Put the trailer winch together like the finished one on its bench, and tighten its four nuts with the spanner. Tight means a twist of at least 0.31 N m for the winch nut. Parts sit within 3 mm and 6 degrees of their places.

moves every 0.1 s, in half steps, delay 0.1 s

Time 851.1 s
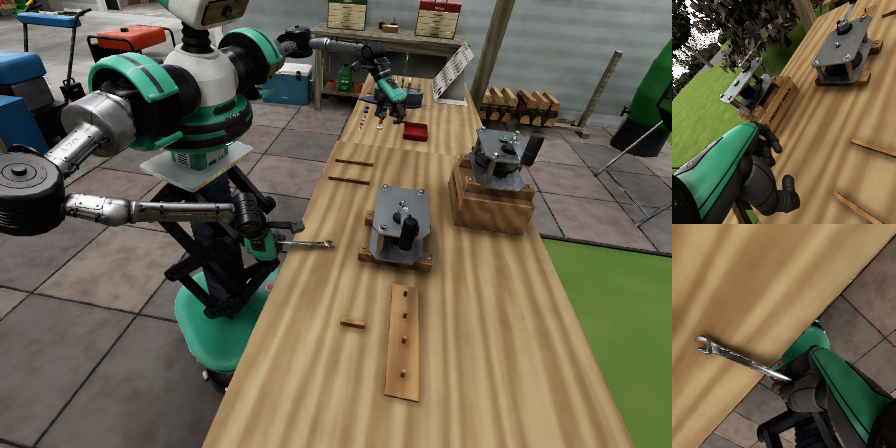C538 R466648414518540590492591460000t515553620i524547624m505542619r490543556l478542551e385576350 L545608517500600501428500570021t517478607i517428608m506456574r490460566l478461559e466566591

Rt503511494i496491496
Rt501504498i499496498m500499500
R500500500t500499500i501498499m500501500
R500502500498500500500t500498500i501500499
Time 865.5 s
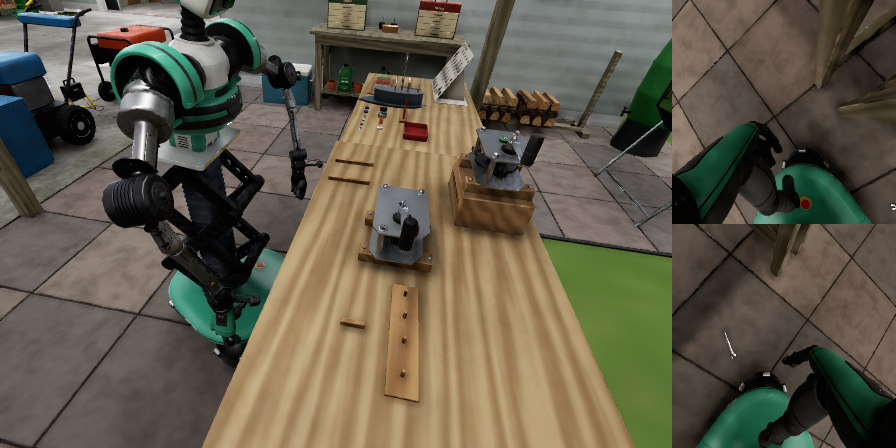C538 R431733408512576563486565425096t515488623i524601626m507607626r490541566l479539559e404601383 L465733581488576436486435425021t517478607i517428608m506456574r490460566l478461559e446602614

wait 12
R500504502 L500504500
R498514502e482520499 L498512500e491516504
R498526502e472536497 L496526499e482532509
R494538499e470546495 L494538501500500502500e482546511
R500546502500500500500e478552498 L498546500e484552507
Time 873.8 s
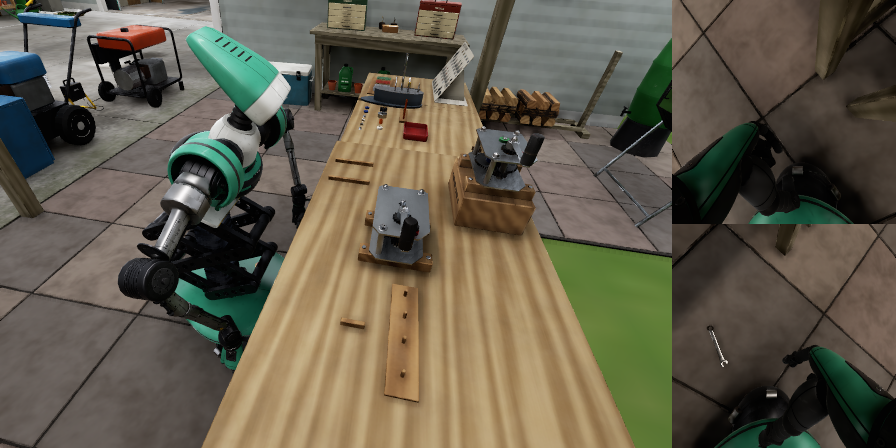C538 R431781408512576564486565425096t515488623i524603625m507607626r490541566l479539559e396652379 L465781581487576437486435425021t517478607i517428608m506456574r490460566l478461559e443652621

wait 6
R498504500 L498504500
R496516501e487520504 L496516501e486520501
R494534501500500502500e485540503 L494536501500500502500e483540503
R491552502e487554502 L490552500e487556502
R500556500e491558502 L500554500e490558500
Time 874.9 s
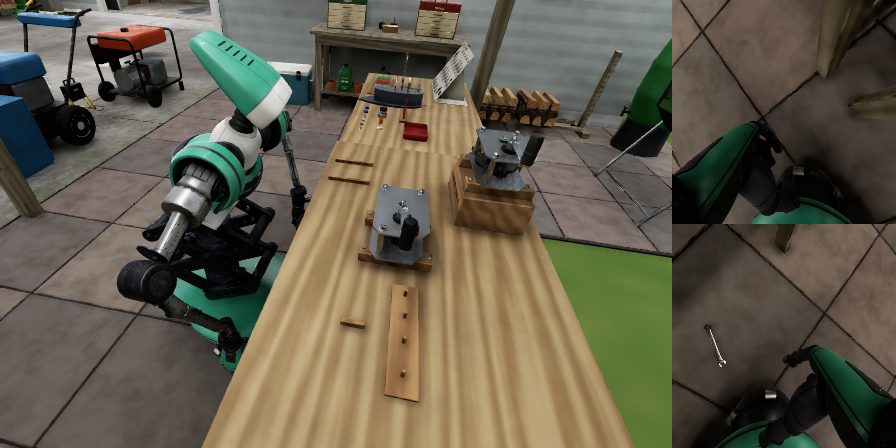C538 R429786409511576563485564425096t515488623i524604625m507607626r490541566l479539559e394659379 L463786581486576436487435425021t517478607i517428608m506456574r490460566l478461559e440659621

R500554500e491556504 L502552500e488556500
R504544499e491548502 L504544499e488550500
R509528498e492536499 L506530499e491536502
R510512500500500498500e483520505 L508512499501500496500e480522500
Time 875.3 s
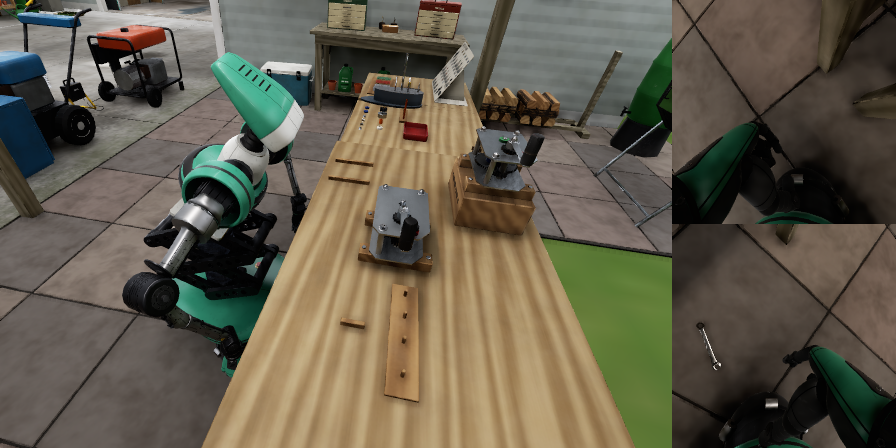C538 R430796409511576563485564425096t515488623i524604625m507607626r490541566l479539559e392670380 L464796581486576436486435425021t517478607i517428608m506456574r490460566l478461559e438669621

R506500499
hold
hold
hold
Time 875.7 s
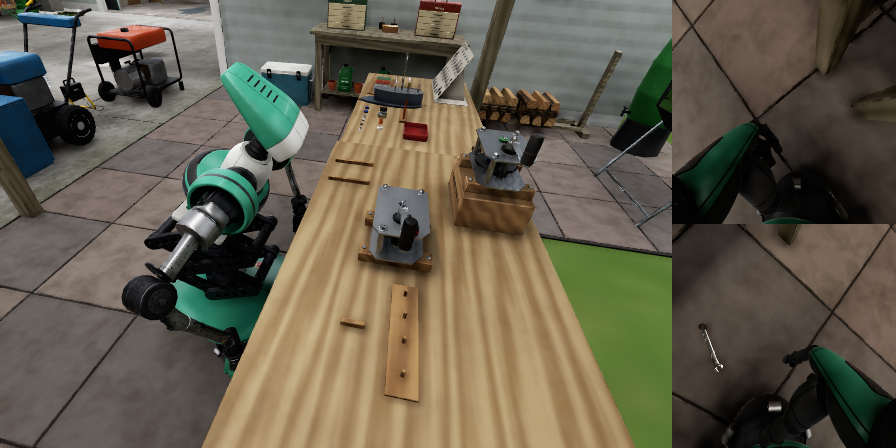C538 R431797408512576563486565425096t515488623i524604625m507607626r490541566l479539559e390670380 L465797581487576437485435425021t517478607i517428608m506456574r490460566l478461559e436670621

hold
L500500500
hold
hold
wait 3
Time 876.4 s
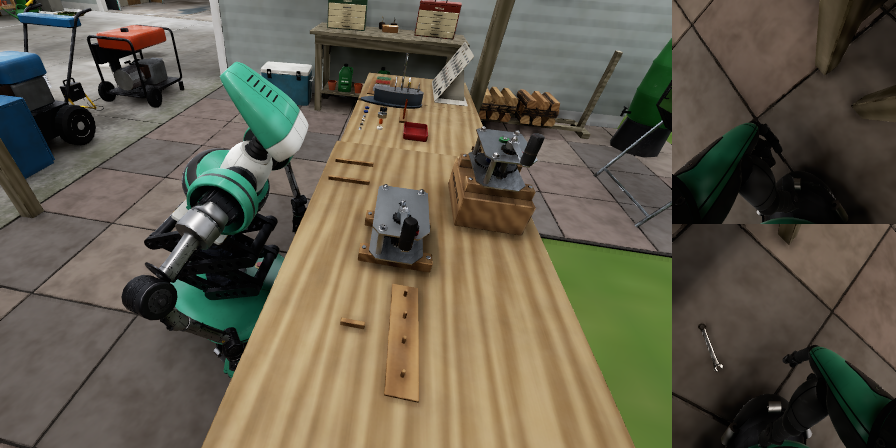C538 R431797408512576564486565425096t515488623i524604625m507607626r490541566l479539559e390670380 L465797580487576437485435425021t517478607i517428608m506456574r490460566l478461559e436670621

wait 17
Rt505503501i500504498
Rt532522502i501512495m500508499r500499504l500500502
Rt556552490i502528484m499519495r498509534l500500514
Rt552578470i503534476m498532487r493551553l492522540
Rt516587454i502528476m498536480r493595530l482564536
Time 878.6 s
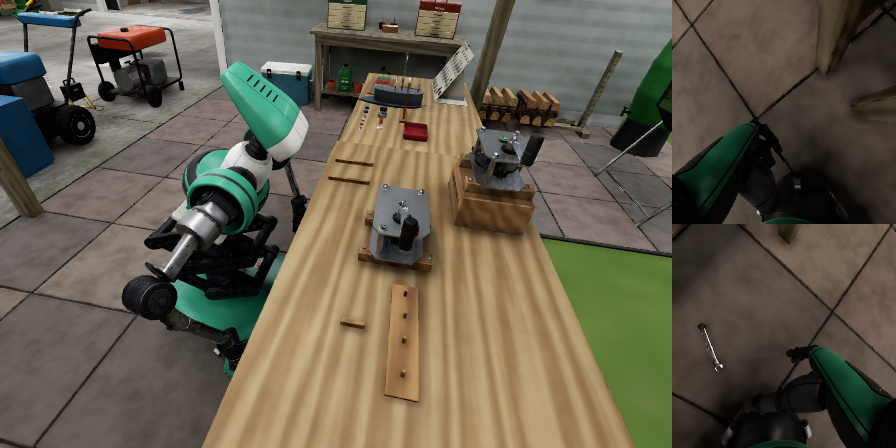C538 R431797408512576564486565425085t563522620i525623616m506621623r489542590l479538570e390670380 L465797580487576437485435425021t517478607i517428608m506456574r490460566l478461559e436670621

Rt484566461m499520488r495587499l481578511
Ri500506493m499510491l488559485
Rt489511494i500502497m500505494
Rt494504499i500500499r500509491l500507493
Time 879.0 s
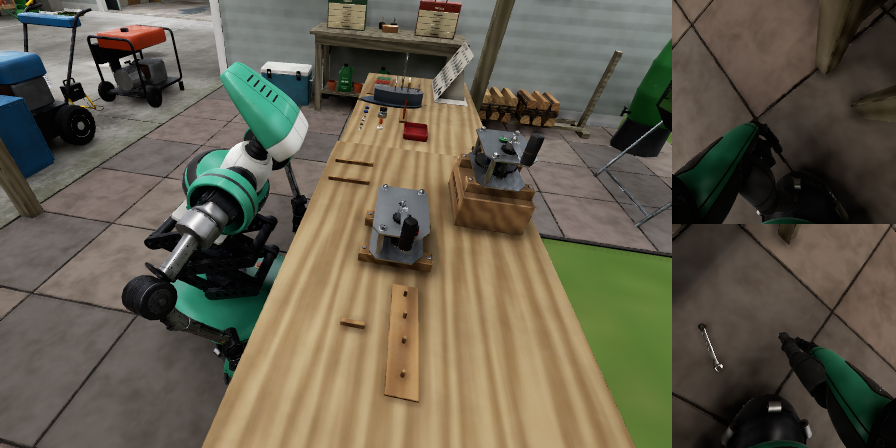C538 R431797408512576564486565425029t560601576i526641600m504650606r483638605l460619590e390670380 L465797581487576437485435425021t517478607i517428608m506456574r490460566l478461559e436670621

R502500500500500498500i500501499l501501498
R503502505t497502499i500501499
R508508510498500498500l500501498
R517512517499498496500i500502498
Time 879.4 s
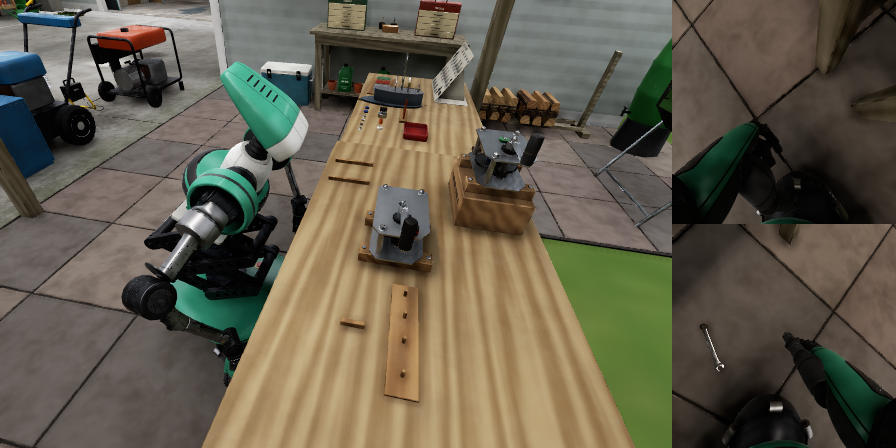C538 R432798409513576563486565425028t556604575i526641600m505653602r483645597l460622586e390672381 L465797581487576437485435425021t517478607i517428608m506456574r490460566l478461559e436670621

R526516525499496494500i500502497
R531522530497496493500t501500500i500501498
R536524535497496493500
R539526540498496491500t499500500i500501499
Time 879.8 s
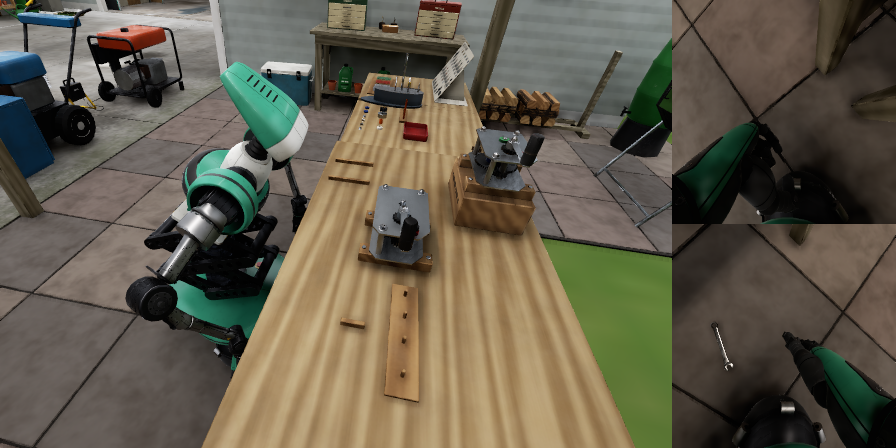C538 R437801414514576563491564424028t557603574i526640601m505653602r483645597l460623585e388677385 L465797581487576437485435425021t517478607i517428608m506456574r490460566l478461559e436670621

R539526542498494491500t497501500i500501499
R537526541498494491500
R539526540498494491500t499501500i501502498
R539526540498496491500t501500500i501502497
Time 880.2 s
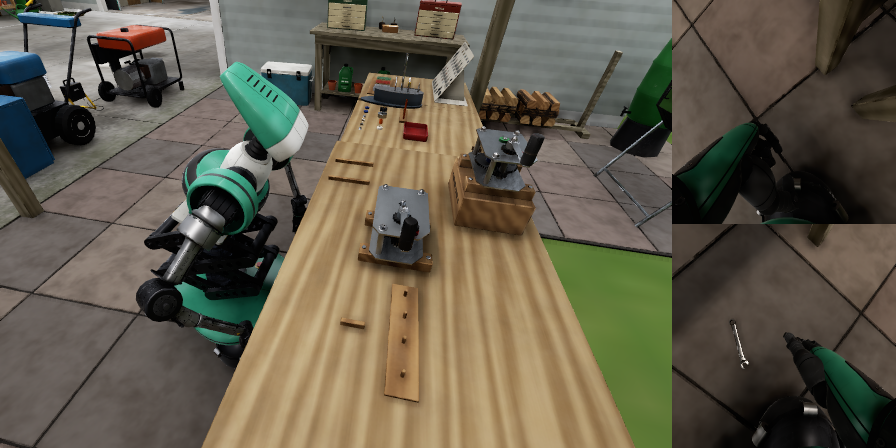C538 R445807423516576563498564423028t554604575i526641600m505653602r483645597l460623585e387688393 L465797581487576437485435425021t517478607i517428608m506456574r490460566l478461559e436670621

R539528540498496491500i500501498
R537530539499496494500t499500500
R534534537501496494500t500500499i500500499
R533536532501498494500t501500500i500500499
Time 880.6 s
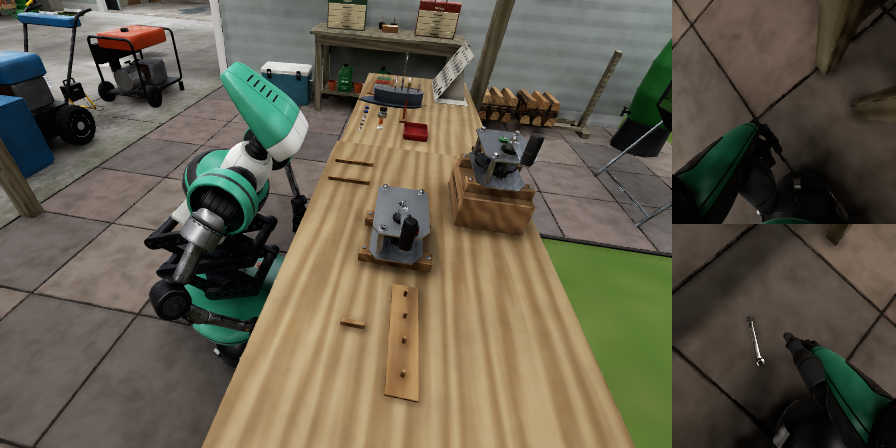C538 R453813431518576563504563423027t555604574i526640601m505653602r483645597l460623585e388697401 L465797581487576437485435425021t517478607i517428608m506456574r490460566l478461559e436670621

R530538534503498494500t501500500i501504495
R531540532505498497500
R529544532505498497500e540536528
R529544532505498497500t501500500
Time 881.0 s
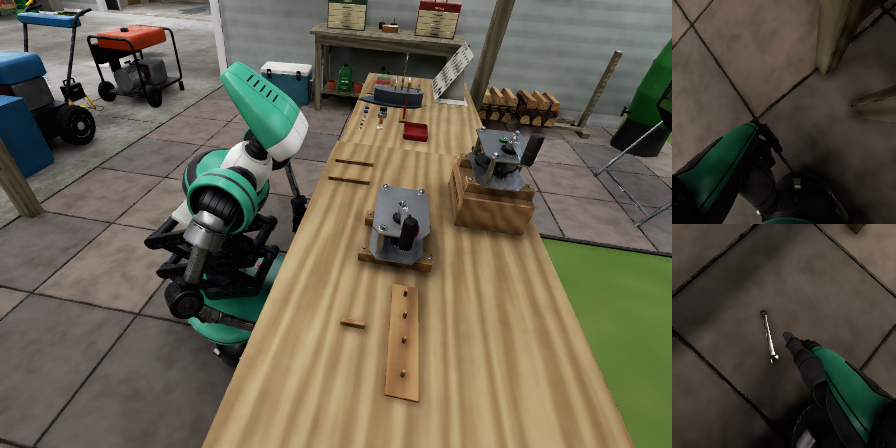C538 R460822439519573566508566425028t556604574i527640601m505653602r483645597l460623585e396707409 L465797581487576437485435425021t517478607i517428608m506456574r490460566l478461559e436670621

R529544532505498497500i500503496
R529542532505498497500t499500500
R527544529504498499500
R524544527504500499500
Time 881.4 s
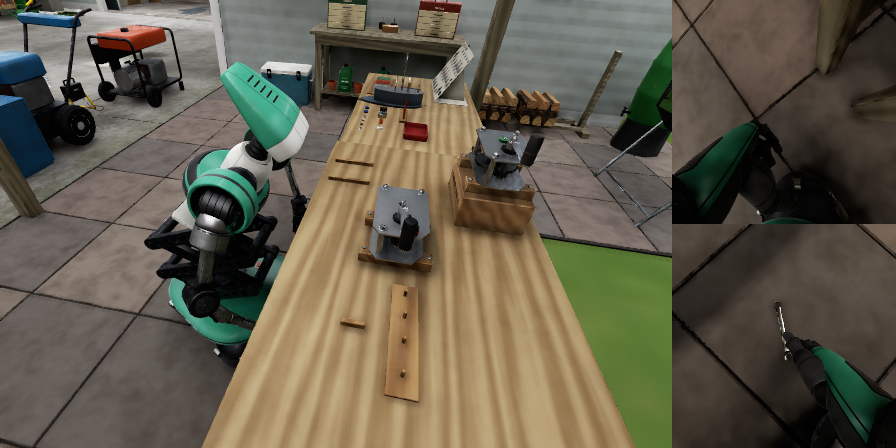C538 R465830445520570568510568427028t556604574i526640601m505653602r483645597l460623585e403712414 L465797581487576437485436425021t517478607i517428608m506456574r490460566l478461559e436670621

R519542520
R510536512502500500500
R507528505
R504520501
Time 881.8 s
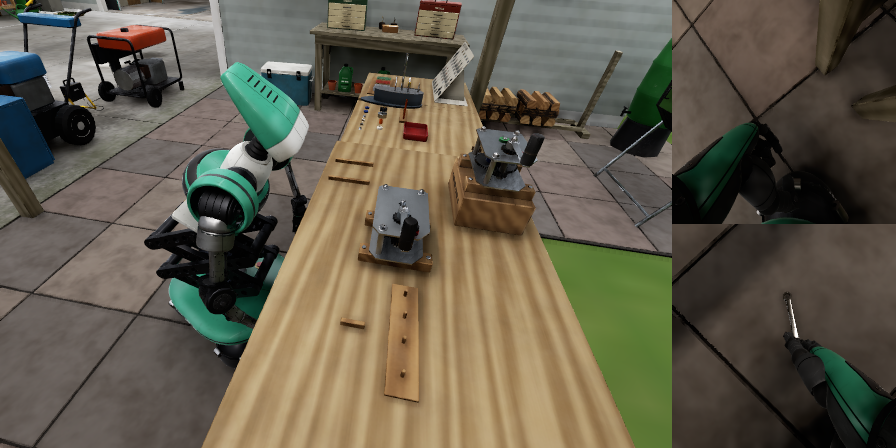C538 R469839448520568570510570429028t555604574i526640601m505653602r483645597l460623585e413716421 L465797581487576437485436425021t517478607i517428608m506456574r490460566l478461559e436670621

R502510500
R500504498
hold
hold
hold
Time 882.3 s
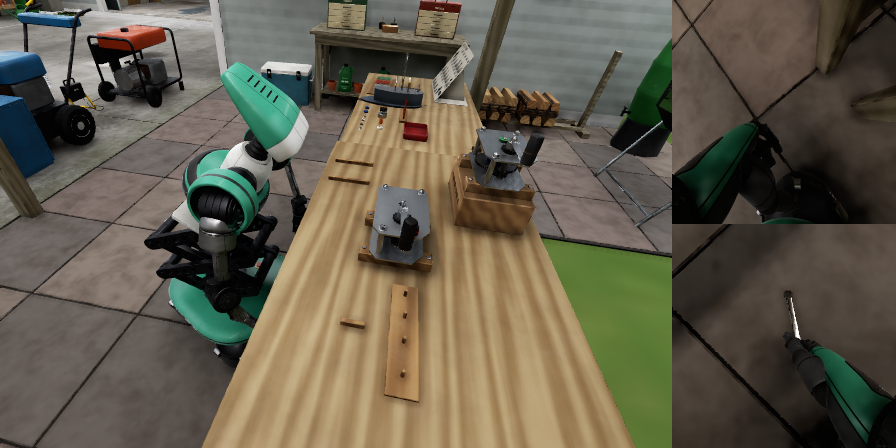C538 R469841448520568570510570429028t555604574i526641601m505653602r483645597l460623585e417717423 L465797581487576437485435425021t517478607i517428608m506456574r490460566l478461559e436670621

R500502500500502502500
R504506501503504507500
R508508499502504509500
R511508498502504511500
R508506499502504511500
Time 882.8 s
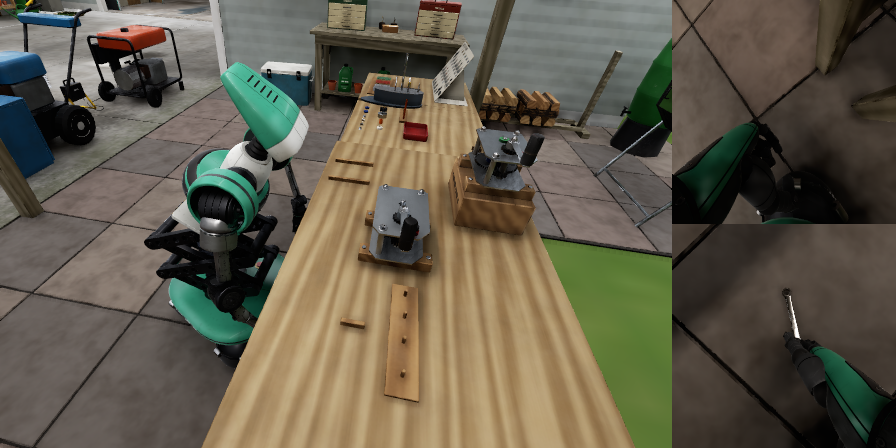C538 R470842448519568570506571430028t555604574i526641601m505653602r483645597l460623585e419717424 L465797581487576437485435425021t517478607i517428608m506456574r490460566l478461559e436670621

R508504499
R502506500
hold
R500504500
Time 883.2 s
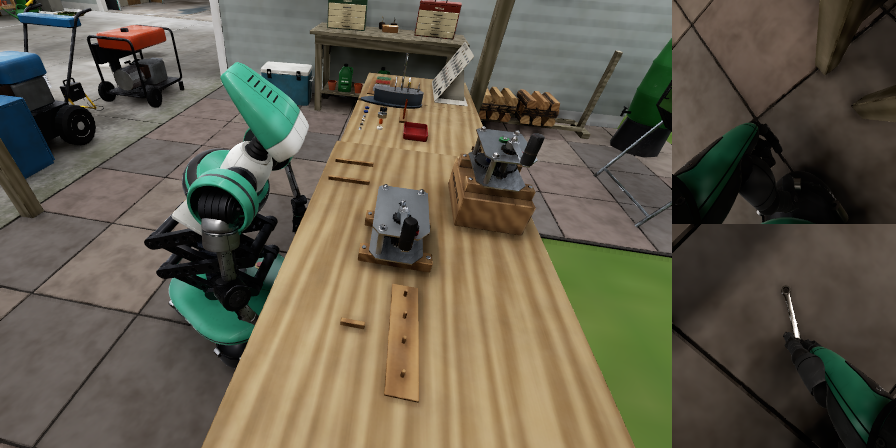C538 R471843448517568571502572430028t555604574i526641601m505653602r483645597l460623585e423718425 L465797581487576437485435425021t517478607i517428608m506456574r490460566l478461559e436670621

R500504500
R500504500
R500504498
R500504500
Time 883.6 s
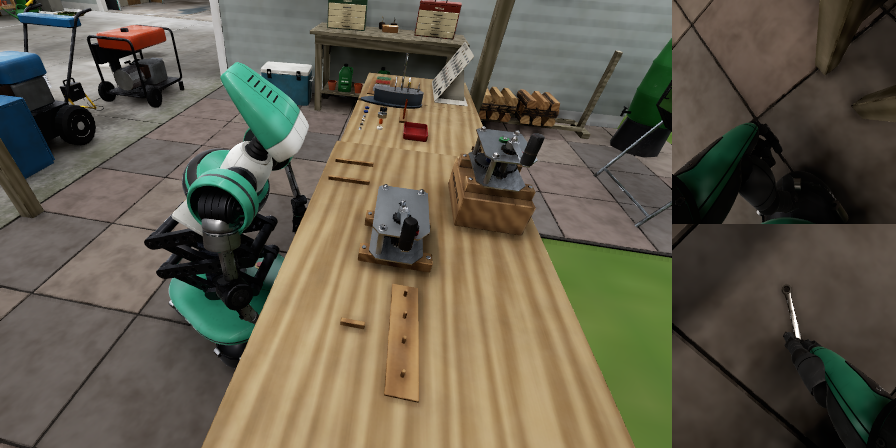C538 R471844448517568571502572430028t555604574i526641601m505653602r483645597l460623585e425718426 L465797581487576437485435425021t517478607i517428608m506456574r490460566l478461559e436670621

R500504500
R500506500
R500506500
R500504500m500499501
